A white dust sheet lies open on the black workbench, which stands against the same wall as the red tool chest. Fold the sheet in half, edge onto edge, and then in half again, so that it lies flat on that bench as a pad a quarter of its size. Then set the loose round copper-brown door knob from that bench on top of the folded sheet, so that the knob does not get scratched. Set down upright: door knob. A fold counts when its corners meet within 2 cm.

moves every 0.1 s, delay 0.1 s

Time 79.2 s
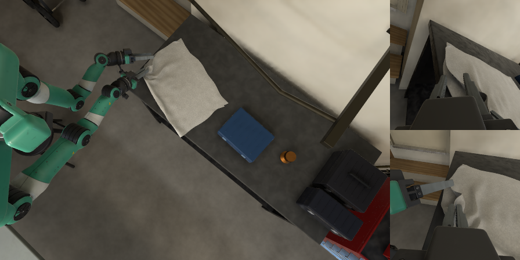C579 R436774383548554569582500443004e381721288 L442777403589537528546440434030e353758336

L519503500499502503497
L521502505499502503500
L520502508
L519501511499502502497
L517501512500501502500
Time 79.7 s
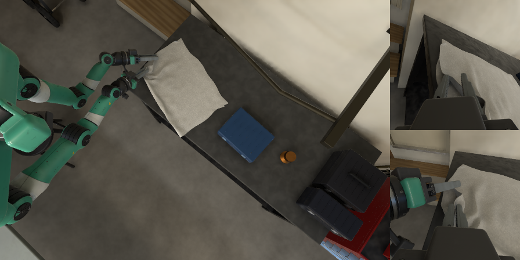C579 R436774383548554569582500443004e381722288 L449778402588541525546441434024e356757340

L512501510500501502500
hold
hold
hold
L500500500500500500504
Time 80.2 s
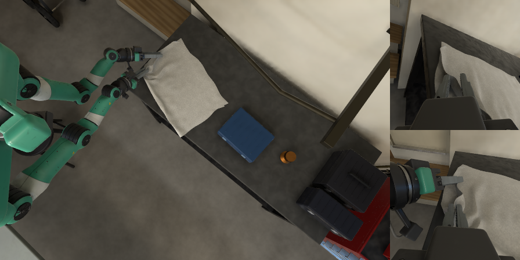C579 R436774383548554569582500443004e381721288 L453779406587542524546442433021e361756344

hold
hold
L500500500500500500497
hold
hold
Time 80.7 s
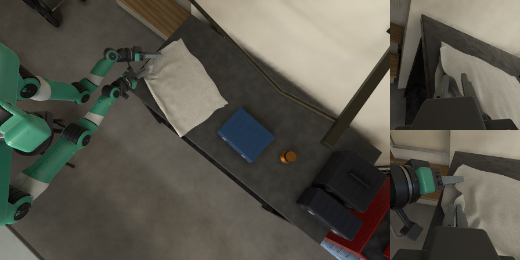C579 R436774383548554569582500443004e381721288 L453779406587542524546442433022e361756344

L504498502499500500500
L509496504498501500500
L513495506
L515496508498501500500
L515497509497501501505
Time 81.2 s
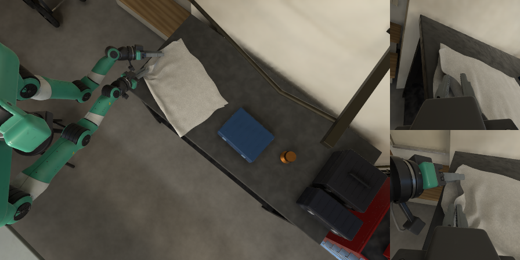C579 R436774383548554569582500443004e381722288 L456778407588543522546441434022e363754347

L515498510
L515498511497500501500
L515499511498500502497
L515499511498500502500
L514499512498500502500
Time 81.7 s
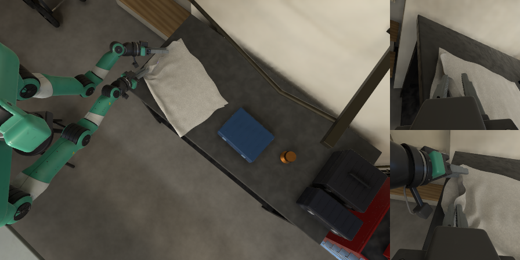C579 R436774383548554569582500443004e381722288 L462777411587545520546439435024e368751353

L510500509
hold
L502500502
hold
hold
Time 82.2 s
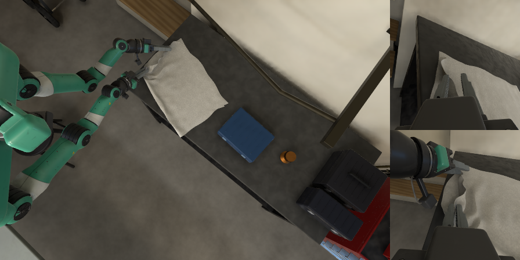C579 R436774383548554569582500443004e381721288 L465777413587546520547439436024e371749356

hold
hold
hold
L502503501498498500500
L504506501496497500500
L508507503495495501500
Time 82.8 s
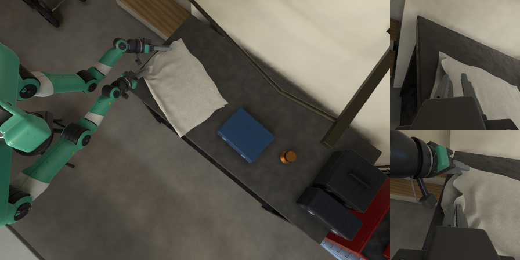C579 R436774383548554569582500443004e381721288 L465778414586546520548438438024e371749356

L511505504495495501500
L513502506496496501500
L514501506496497501500
L514501507497497501500
L513501506497497501500
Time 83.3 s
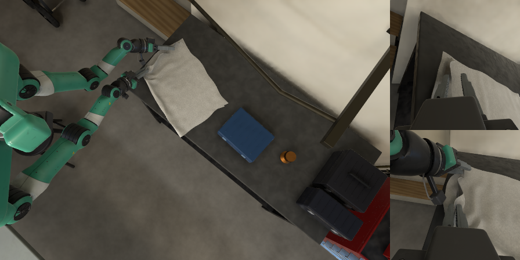C579 R436774383548554569582500443004e381722288 L470779416585549522552435444023e375746358

L510501504498498501500
hold
hold
hold
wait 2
L500500500
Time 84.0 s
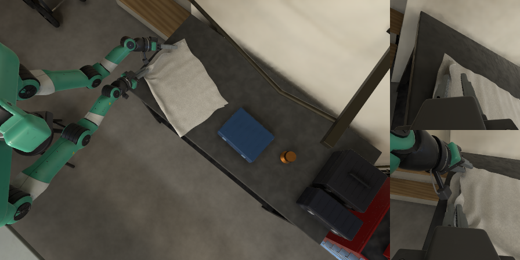C579 R436774383548554569582500443004e381721288 L472779417584550522553435446023e378745360

L497500501
L492499503502501500500
L488497505504502501500
L486495506506504502500
L490492506509505503505
L496490506513507505500
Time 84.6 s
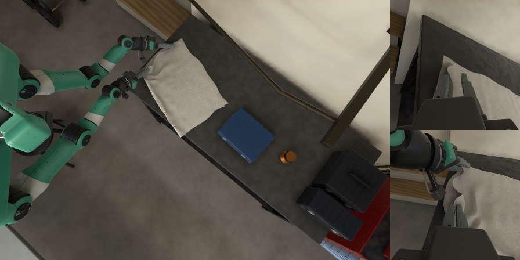C579 R436774383548554569582500443004e381721288 L468778418584550522552439441026e376746360

L501489507517509506500
L506488508519510507500
L508490508520510508500
L509492508519510508500
L509496507519510509500
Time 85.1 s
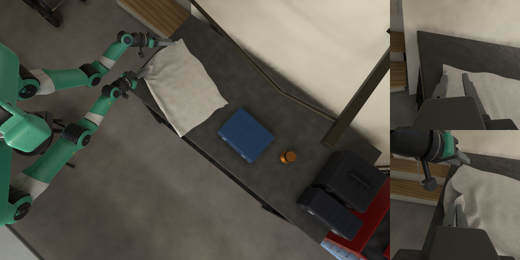C579 R436774383548554569582500443004e381721288 L470774421582552524549457424029e377744361

L509498506518511510500
L510501504517511511500
L511502501516512512500
L512504500516512512504
L513505499516512512500
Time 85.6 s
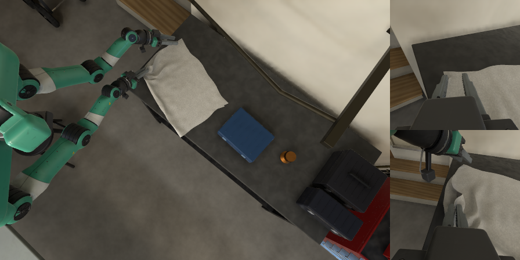C579 R436774383548554569582500443004e381722288 L474774423578558525540485409029e383739364

L512505499514510510500
hold
L504502500505503503497
L501501500
hold
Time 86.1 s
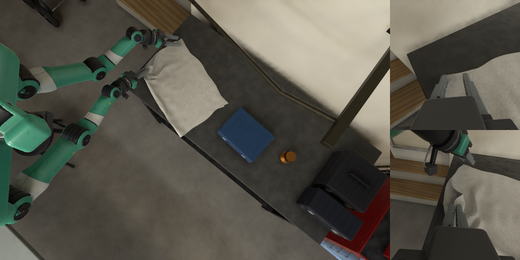C579 R436774383548554569582500443004e381721288 L477775422575561525532500405030e386736365

hold
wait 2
L495505502503500502506
L491510504507501504510
L489514507510501506500
L491515509511501507500
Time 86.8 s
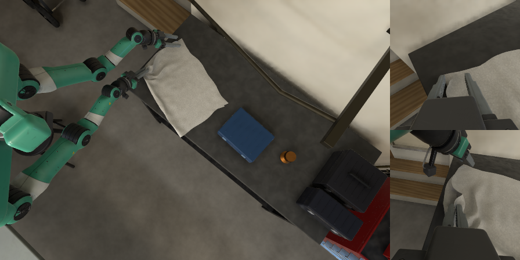C579 R436774383548554569582500443004e381721288 L475777423573562528531506405040e385738364

L496513509
L500510508
L502507506
hold
R497502497
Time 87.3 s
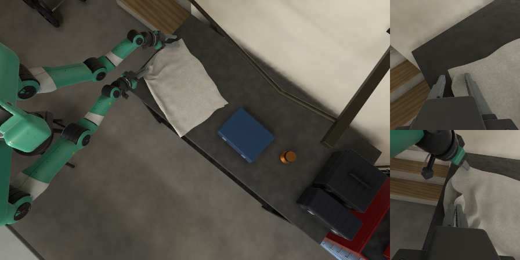C579 R436774383548554569582500443004e381721288 L474781426571563532531514406040e386736365

R494504494499501501500
R491507491498501502500
R489507490497500502500 L500501500
R490508490497500502500
R490507490497500502500
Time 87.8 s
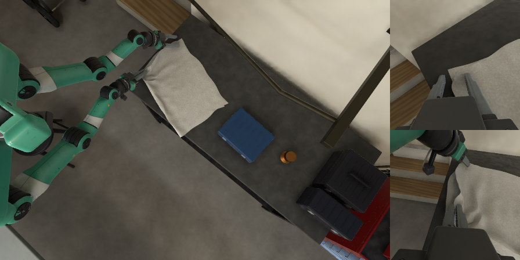C579 R434776381548556568582500442004e379726285 L474781426571563532531514406040e387736365

R491506491498500502500
R492505493
R495503495499500501500
R497502497
hold
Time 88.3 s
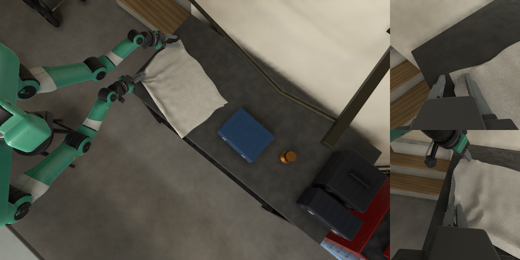C579 R431778378547558567582500442004e377732282 L474781426571563532530513406040e387736365

hold
hold
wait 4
L499500499497502499494
L498499497494504498484
L497500496491505497500
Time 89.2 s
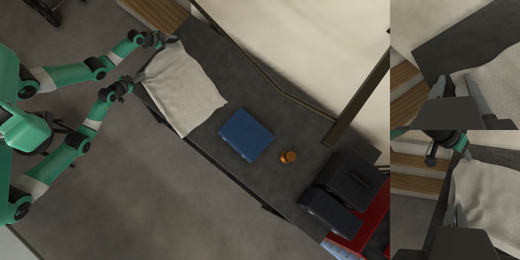C579 R431778378547558566582500442004e377732282 L474781426571563530530512405039e386736365

L498500496489505497500
hold
L500500498
L500500499498501499500
L499501499499501499488
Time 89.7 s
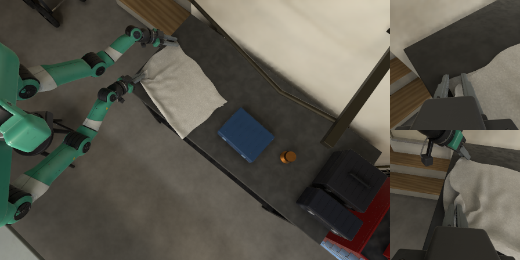C579 R431778378547559566582500442004e377732282 L474781425574564520525501403024e386734369

hold
hold
L500501500
hold
hold
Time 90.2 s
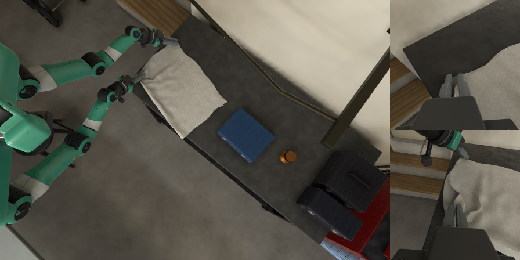C579 R431778378547559566582500442004e377732282 L474782425575563519524500403012e386734369

hold
L500500500500500501488
hold
hold
hold
hold
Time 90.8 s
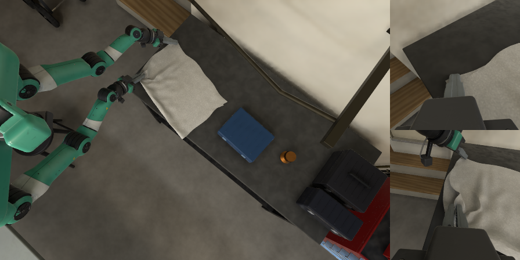C579 R431778378547559566582500442004e377732282 L474782425574564519524501403000e386733369

hold
hold
hold
L500500500500500500520
hold
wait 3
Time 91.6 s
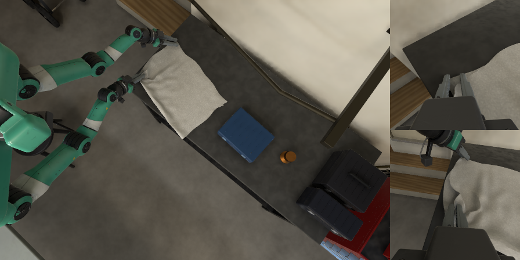C579 R431778378547559566582500442004e377732282 L474782425574564519524501403020e386733369

hold
L497499499500499498500
L493498498500499496500
L487498497500499495500
L482499496501500495500
L483500497501500495500
L488500498
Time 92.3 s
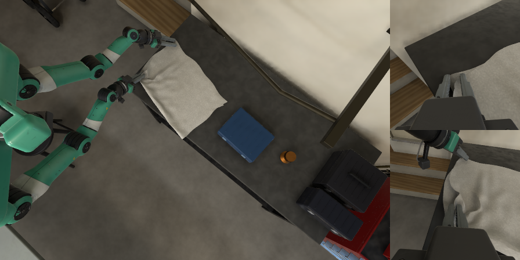C579 R431778378547559566582500442004e377732282 L470781424577560520525500403020e381739366

L494500499
hold
L499500500500500500496
L500500500
hold
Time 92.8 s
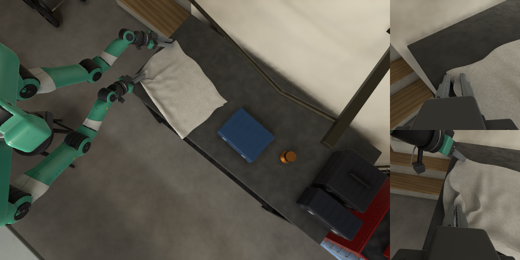C579 R431778378547559566582500442004e377732282 L468781424579558520525500403016e379741365

hold
hold
hold
L500501500500500500496
L499502500500500501484
L499503500
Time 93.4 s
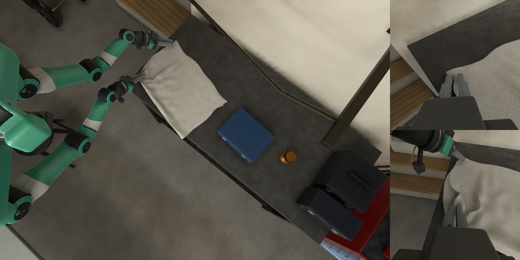C579 R431778378547559566582500442004e377732282 L468781424578559520525500403005e379741365

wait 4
L500501500
L502498500
L504495501
L508492502
L510490503
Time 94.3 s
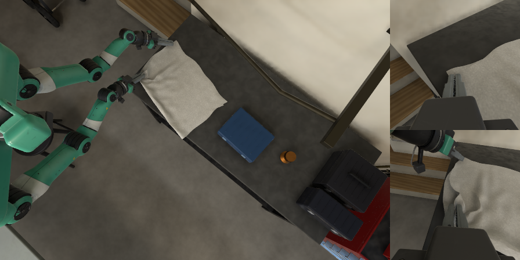C579 R431778378547559566582500442004e377732282 L468781424578559520525500403001e380740366

L509492502
hold
hold
hold
hold
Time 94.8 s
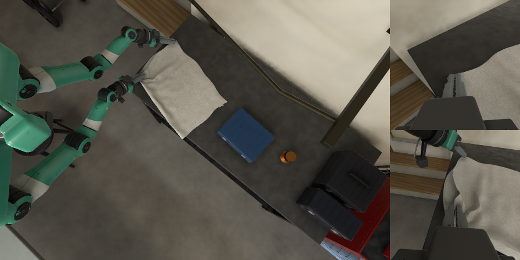C579 R431778378547559566582500442004e377732282 L471779424578559520525500403001e382738367

hold
R497501497499500500509
R495501494
R492501491
R492500490500499501509
R491501489
R491501489
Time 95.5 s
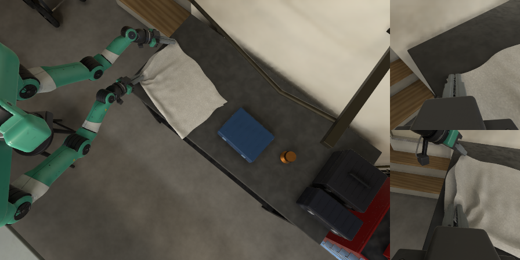C579 R429778375547559566582500442005e376735279 L471779424578559520525500403001e382738367

R491501489500500500500
R491501489
R492500490
R493501491
R495500494
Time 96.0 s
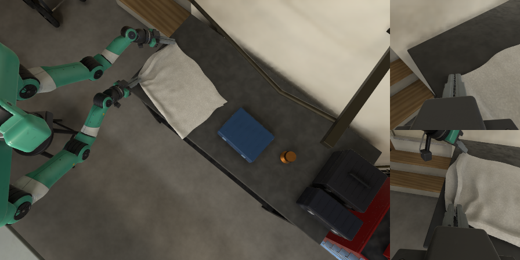C579 R425778371546559566582500443004e373740274 L471779424578559520525500403001e382738367

hold
hold
R499500499500500500497
hold
R500500500
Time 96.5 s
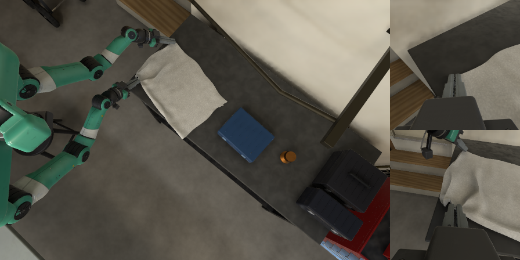C579 R424778370546559566582500443004e372741273 L471779424578559520525500403001e382738367

hold
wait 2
R500500500 L500502501
L500505503
L500506504
L500505505501499500514
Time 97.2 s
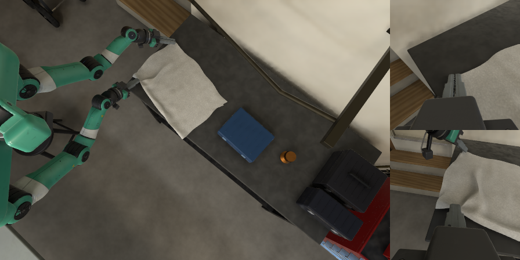C579 R424778370546559566582500443000e372742273 L471779424578559520525500403001e382738367

L499504506502499500512
L498502508504500501518
L497501511505500501500
R500499500500500500514 L497501513507500502500
R499495500500499500510 L497502513
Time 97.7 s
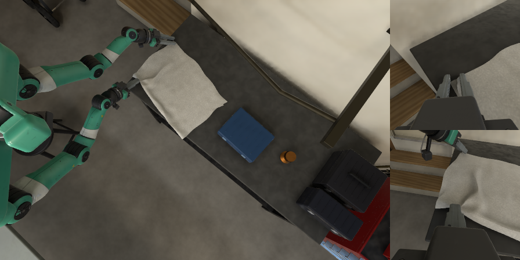C579 R424778370546559566582500443000e372742273 L470781428578559523526504403019e382737368

R497489500500497500525 L497504511
R496484503500495500500
R495483507499493500530 L498501504501500500508
R496486513499493501500 L499493502500499499500
R497492518498493501510 L498487500498499498512
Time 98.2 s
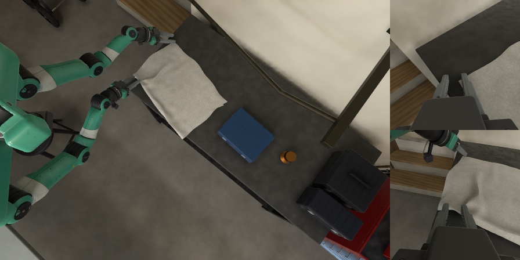C579 R423774371543559568585500447039e373741273 L469782431577559525526508404027e382736370

R499497520499493501500 L497486493497498498500
R500501519499494500500 L494490486497498498506
R500505514500495500500 L494499483497499498500
R500507510 L495506484497500498500
R500507506 L497507491497500499500
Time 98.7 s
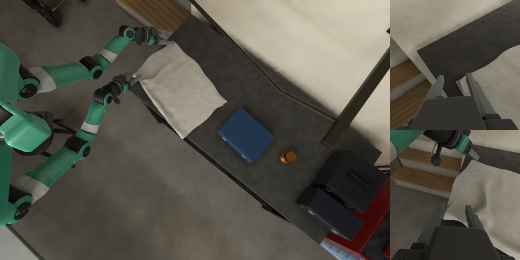C579 R423773377537561570589500454042e375736278 L468778428578558525528505404045e380739367

hold
hold
hold
hold
hold
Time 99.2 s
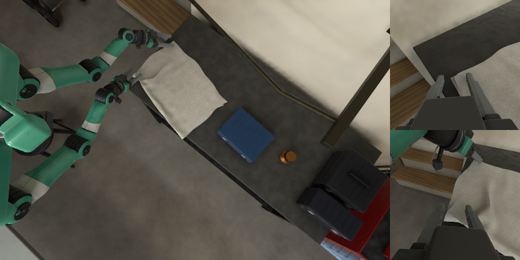C579 R423775379536560571589500455042e376735279 L467780426578558524528502404045e379741365

R499506500 L500502500498500499503
R498513501 L501504500496500498496
R497517500 L501505500495500498500
R498517500 L501506500494501498500
R499514500 L500506499495501498500
R500512499 L500505499496500499500
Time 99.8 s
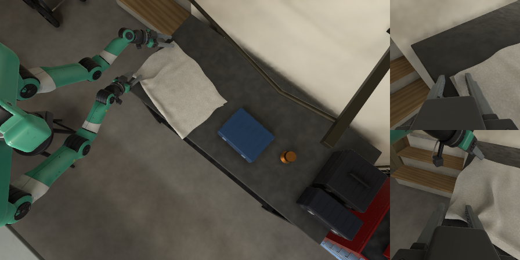C579 R422780379536560571589500455042e376735279 L467781426579557521527496404041e379740367

R501508499 L500503500497500499500
R502504497 L500501500
R503503497
hold
hold
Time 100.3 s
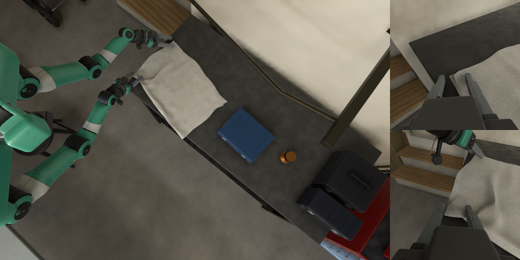C579 R423782378536560571589500455043e376735279 L468782426580557518527493404041e379739368

hold
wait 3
R500503499499501500500 L500502500
R501504498498501499500 L500503500
R502505498497501498500 L500504500
R503505497497500496500 L500504500499500500500
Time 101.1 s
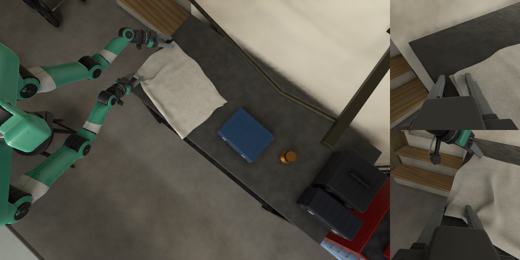C579 R423782378537561570589498454042e376734279 L467782426580557518527493404041e379739368

R503504498497500496500
R502504497497500496494 L500504499498500500496
R503504497 L500504498
R504505497498500498490 L500503497498500501489
R505505496498500499490 L501503495
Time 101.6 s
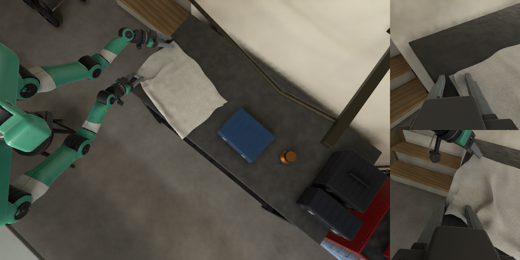C579 R423782378540560569589493455034e375734280 L467782426581556518527492404030e379739368

R508504495499501499490 L502502492499500501493
R508504494 L503502491
R508504494499501500490 L502502493499500501490
R508504494499501501490 L502502493500500501490
R505504495500500502493 L501503493501500501495
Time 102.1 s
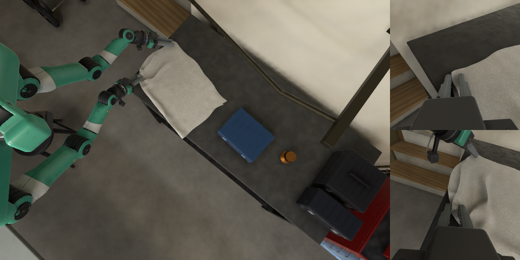C579 R426782377541560569589492454016e376734279 L468782424580557518528491404014e379740367

R505505495 L501503492
R505505495500500502493 L501504492501500501497
R505505494 L501504492502500501500
R504505494499500502500 L501504493
R504506494499500502500 L501504493503500501500
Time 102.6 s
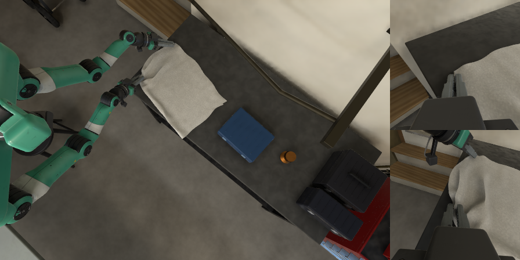C579 R428782376539560570589495455007e377735278 L469782422580557520528494404004e379742364

R503506494 L501504493
R502505495499501502500 L500504494501500501495
hold
R501506496
R500506496499500501500
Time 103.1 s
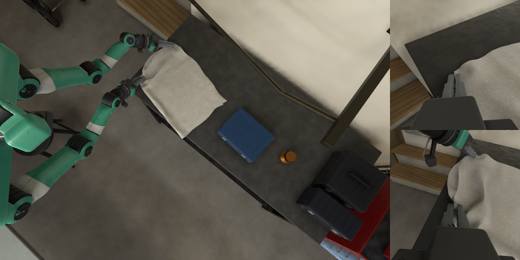C579 R429782376539560570589496454007e378735278 L469782421580556521528496404002e379743363

hold
hold
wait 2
R500503496 L500501498500501502500
R500501496498500502500 L500497499500501503500
R500498496498501502500 L502492500
